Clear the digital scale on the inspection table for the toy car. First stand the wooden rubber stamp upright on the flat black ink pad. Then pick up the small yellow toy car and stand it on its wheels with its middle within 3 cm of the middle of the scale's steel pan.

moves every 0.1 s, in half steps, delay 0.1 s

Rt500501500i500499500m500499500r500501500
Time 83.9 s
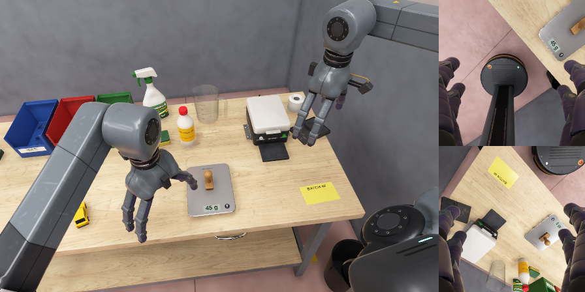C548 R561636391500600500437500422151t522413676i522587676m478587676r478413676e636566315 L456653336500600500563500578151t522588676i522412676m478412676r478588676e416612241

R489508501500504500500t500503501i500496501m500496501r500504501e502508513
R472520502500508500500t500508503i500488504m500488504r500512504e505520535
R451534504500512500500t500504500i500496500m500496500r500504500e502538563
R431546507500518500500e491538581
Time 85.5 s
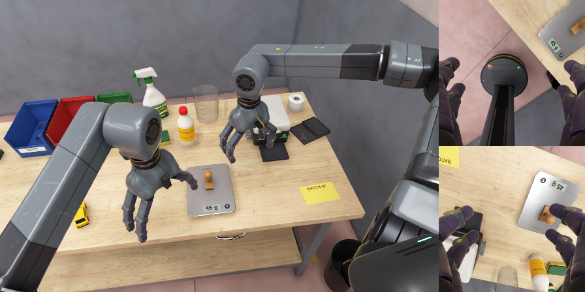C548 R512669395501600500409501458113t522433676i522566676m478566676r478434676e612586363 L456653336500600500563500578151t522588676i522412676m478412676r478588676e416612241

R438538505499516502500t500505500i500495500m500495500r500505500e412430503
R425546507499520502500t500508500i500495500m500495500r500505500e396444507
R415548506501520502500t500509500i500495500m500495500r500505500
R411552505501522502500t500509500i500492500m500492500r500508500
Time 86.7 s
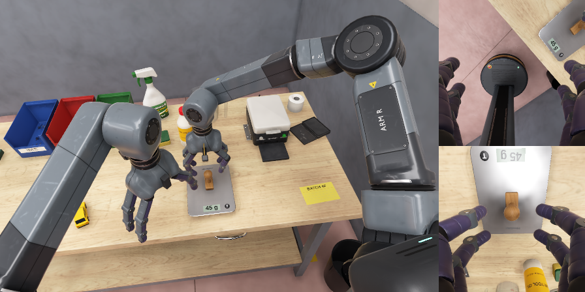C548 R479695398500600500401500489067t522456675i522543676m478543676r478457676e566575369 L456653336500600500563500578151t522588676i522412676m478412676r478588676e416612241

hold
R500500500
R500502500
R500518500
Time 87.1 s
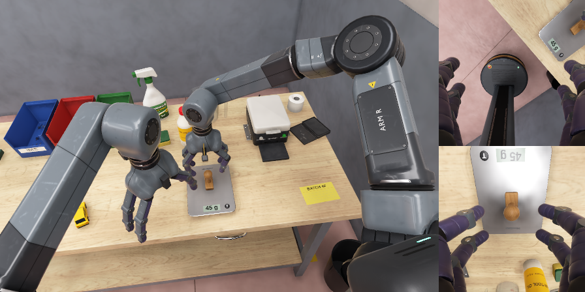C548 R479695398500600500401500489079t522451675i522549676m478549676r478451676e566575369 L456653336500600500563500578151t522588676i522412676m478412676r478588676e416612241

R498540499t500504500i500496500m500496500r500504500
R494562498t500512500i500488500m500488500r500512500
R495574496500498500500t500512500i500488500m500488500r500512500
R499568498t500506500i500494500m500494500r500506500e479532515
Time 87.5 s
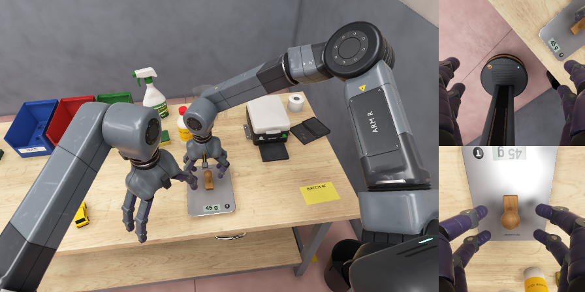C548 R478705397501600500401501489064t522459676i522542676m478542676r478458676e562578371 L456653336500600500563500578151t522588676i522412676m478412676r478588676e416612241

R500552500t500503499i500494499m500494499r500506499
R502538499t500503500i500497500m500497500r500503500
R502528499i500496500m500496500r500504500
R502516499t500507499i500489498m500489498r500511498
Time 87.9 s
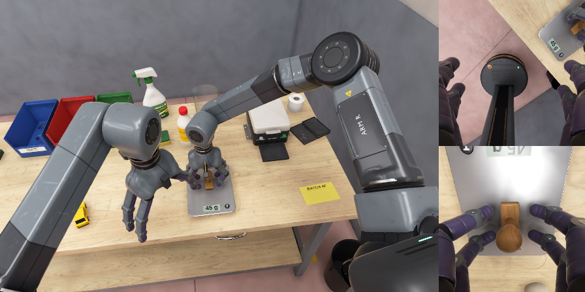C548 R478716397501600500401501488052t522464675i522536675m478536675r478465675e558584373 L456653336500600500563500578151t522588676i522412676m478412676r478588676e416612241

R500504500t500501500i500498500m500498500r500502500
Rt500505500i500493499m500493499r500507499
Rt500502501i500499501m500499501r500501501
Rt500510501i500490501m500490501r500510501
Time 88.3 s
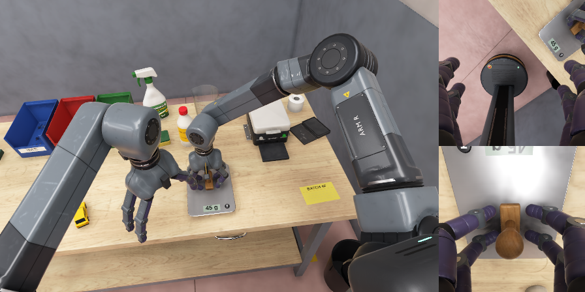C548 R478717397500600500401500488040t522469675i522529675m478529675r478471675e557585374 L456653336500600500563500578151t522588676i522412676m478412676r478588676e416612241

Rt500511501i500490501m500490501r500510501
Rt500504500i500498500m500498500r500502500
Rt500503498i500495498m500495498r500505498
Rt500507496i500488495m500487495r500512495
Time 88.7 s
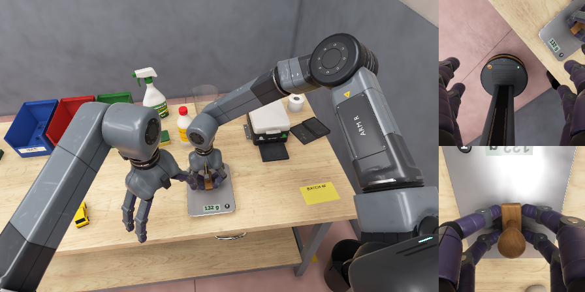C548 R478717397500600500401500488028t522476676i522524676m478524676r478476676e557584374 L456653336500600500563500578151t522588676i522412676m478412676r478588676e416612241

Rt500512495i500482493m500482493r500518493
R500490500t500511496r500517494
R502480499
R502464499
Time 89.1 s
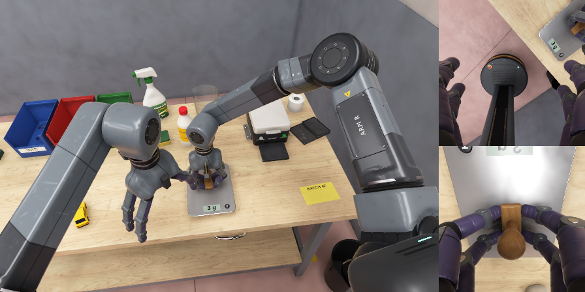C548 R478716397500600500401500488025t522477675i522521675m478522675r478478675e558584374 L456653336500600500563500578151t522588676i522412676m478412676r478588676e416612241

R501454496i500485495
R499456498
R498466499
R498482499
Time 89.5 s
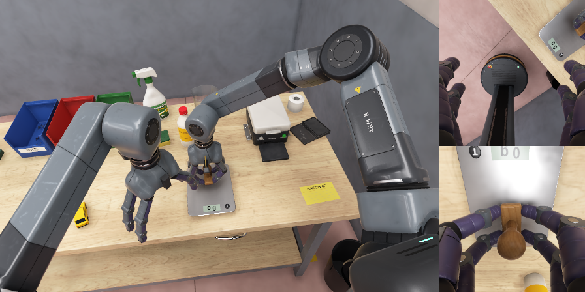C548 R478707397500600500401500488025t522477675i522521675m478522675r478478675e561580372 L456653336500600500563500578151t522588676i522412676m478412676r478588676e416612241

R500494500
hold
hold
R504478501500498500500
